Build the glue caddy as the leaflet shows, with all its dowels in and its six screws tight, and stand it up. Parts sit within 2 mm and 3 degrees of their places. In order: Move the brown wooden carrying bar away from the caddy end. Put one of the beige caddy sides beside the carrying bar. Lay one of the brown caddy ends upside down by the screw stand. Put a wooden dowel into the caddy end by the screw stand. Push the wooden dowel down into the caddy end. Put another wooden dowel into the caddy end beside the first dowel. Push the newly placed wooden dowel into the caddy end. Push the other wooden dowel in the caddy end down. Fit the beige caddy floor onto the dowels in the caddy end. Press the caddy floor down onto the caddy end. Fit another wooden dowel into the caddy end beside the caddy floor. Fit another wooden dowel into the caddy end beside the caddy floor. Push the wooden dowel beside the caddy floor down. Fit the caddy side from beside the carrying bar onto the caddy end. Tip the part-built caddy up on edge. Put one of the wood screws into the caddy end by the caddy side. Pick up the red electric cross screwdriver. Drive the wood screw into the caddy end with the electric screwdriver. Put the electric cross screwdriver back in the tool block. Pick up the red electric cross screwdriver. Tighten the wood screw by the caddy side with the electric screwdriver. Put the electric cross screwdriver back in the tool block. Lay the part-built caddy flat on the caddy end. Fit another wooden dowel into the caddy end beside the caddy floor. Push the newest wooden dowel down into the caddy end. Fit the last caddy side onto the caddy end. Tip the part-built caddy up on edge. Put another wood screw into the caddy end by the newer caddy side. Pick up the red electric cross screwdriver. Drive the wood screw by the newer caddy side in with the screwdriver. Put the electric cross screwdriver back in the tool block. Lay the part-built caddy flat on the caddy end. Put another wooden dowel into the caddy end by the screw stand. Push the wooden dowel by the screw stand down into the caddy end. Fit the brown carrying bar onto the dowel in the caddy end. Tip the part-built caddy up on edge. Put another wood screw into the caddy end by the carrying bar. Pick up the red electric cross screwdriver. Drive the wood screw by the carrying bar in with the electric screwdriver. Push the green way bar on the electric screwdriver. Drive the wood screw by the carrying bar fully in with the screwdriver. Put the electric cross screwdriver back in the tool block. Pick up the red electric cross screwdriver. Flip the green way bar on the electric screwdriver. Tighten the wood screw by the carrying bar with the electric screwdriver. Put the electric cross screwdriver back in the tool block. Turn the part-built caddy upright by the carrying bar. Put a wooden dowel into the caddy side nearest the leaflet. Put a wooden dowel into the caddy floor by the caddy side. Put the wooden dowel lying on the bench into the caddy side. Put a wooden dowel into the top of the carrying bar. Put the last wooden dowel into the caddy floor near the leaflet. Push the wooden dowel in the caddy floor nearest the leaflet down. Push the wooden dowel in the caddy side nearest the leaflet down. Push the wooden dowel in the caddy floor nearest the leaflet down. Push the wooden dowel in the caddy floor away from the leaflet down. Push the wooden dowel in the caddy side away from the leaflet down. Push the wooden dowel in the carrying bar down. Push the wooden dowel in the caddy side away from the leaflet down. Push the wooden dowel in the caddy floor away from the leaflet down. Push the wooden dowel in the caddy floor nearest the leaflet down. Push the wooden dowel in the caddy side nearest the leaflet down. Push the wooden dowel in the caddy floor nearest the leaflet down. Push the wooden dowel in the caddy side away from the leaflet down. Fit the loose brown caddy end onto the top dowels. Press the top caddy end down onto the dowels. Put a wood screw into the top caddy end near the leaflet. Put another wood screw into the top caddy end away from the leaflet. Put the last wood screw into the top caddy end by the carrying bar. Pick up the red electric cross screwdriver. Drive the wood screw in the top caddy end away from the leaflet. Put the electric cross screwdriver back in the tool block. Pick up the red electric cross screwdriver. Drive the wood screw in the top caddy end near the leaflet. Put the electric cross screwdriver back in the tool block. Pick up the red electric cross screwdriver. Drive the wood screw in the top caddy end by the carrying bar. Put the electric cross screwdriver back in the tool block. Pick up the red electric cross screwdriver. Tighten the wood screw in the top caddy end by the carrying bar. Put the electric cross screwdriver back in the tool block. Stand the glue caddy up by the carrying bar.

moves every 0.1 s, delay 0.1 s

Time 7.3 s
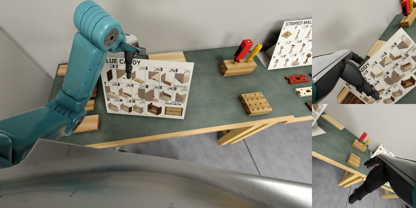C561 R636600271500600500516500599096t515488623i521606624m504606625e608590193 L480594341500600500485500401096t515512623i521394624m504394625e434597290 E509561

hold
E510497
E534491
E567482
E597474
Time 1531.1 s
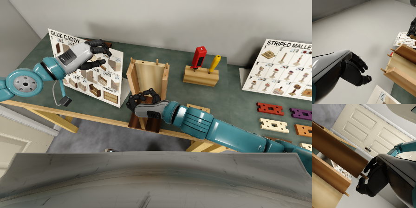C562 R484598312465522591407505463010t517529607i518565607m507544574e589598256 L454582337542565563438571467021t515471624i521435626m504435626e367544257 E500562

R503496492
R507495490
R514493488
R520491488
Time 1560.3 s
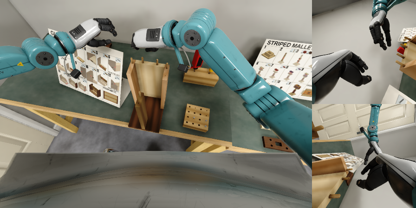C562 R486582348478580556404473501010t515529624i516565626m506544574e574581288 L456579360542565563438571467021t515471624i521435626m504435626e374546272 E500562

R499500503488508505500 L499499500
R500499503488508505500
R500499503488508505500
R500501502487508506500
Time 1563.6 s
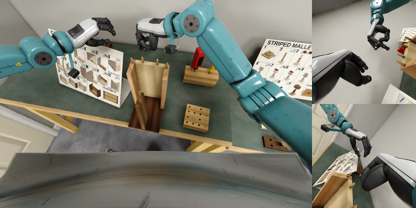C562 R486583350467594512425466557000t524547582i517549625m506544575e570579291 L455579360542565563438571467021t515471624i521435626m504435626e374545272 E500562

R500501500t497498498i500498500
R500502500
R500505500i500501500
R501508500
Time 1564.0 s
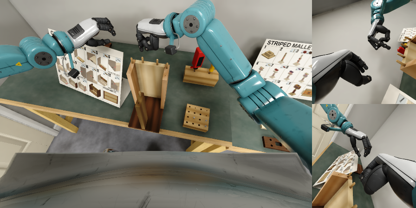C562 R486584350467594512425466557000t521545580i517547624m506544574e570579291 L455579360542565563438571467021t515471624i521435626m504435626e374545272 E500562

R501509500i500501500
R501510500i500498500
R500509500
R500507500
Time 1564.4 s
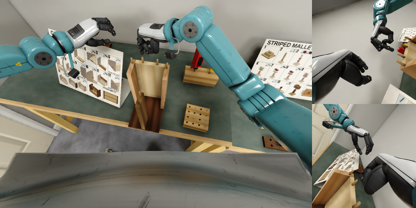C562 R486588350467594512425466557000t521545580i517547624m506544574e570581289 L455579360542565563438571467021t515471624i521435626m504435626e374545272 E500562

R499504500i500501500
R500503500
hold
Ri500499500
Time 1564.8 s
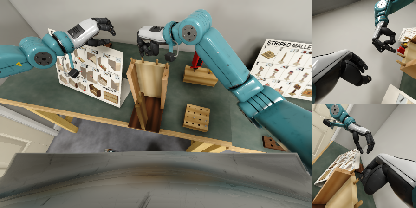C562 R486590350467594512425466557000t521545580i517547624m506544574e570582289 L455579360542565563438571467021t515471624i521435626m504435626e374545272 E500562

hold
Ri500499500
Ri500501500
R500501500
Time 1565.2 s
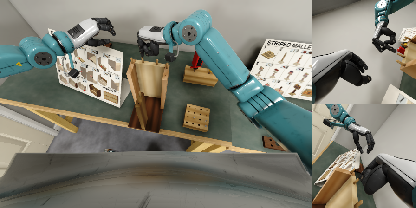C562 R486590350467594512425466557000t521545580i517547624m506544574e570582289 L455579360542565563438571467021t515471624i521435626m504435626e374545272 E500562

R499502501
R499504501
R500504501
R500505500
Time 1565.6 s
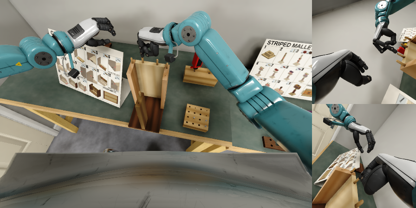C562 R486591350467594512425466557000t521544580i518546624m506544574e570582288 L455579360542565563438571467021t515471624i521435626m504435626e374545272 E500562

R500505500
R500504500
hold
hold
R500505500
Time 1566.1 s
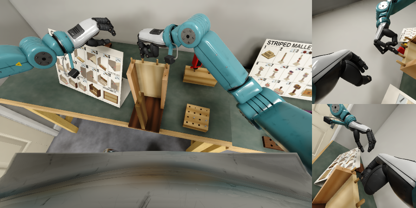C562 R486592350467594513425466557000t521544580i518546624m506544574e570583288 L455579360542565563438571467021t515471624i521435626m504435626e374545272 E500562

R500508501i499503501
R500509501
R501510500
Ri499504501
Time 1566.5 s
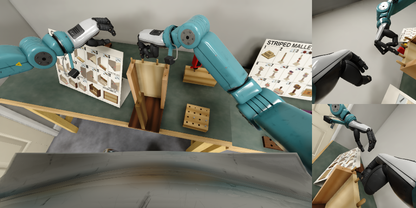C562 R486593350467593513425466557000t521544580i517546624m506544574e570583288 L455579360542565563438572467021t515471624i521435626m504435626e374545272 E500562

Ri499504501
R500508501i499504501
Ri499505501
hold
R501511500
R501513500i499506502
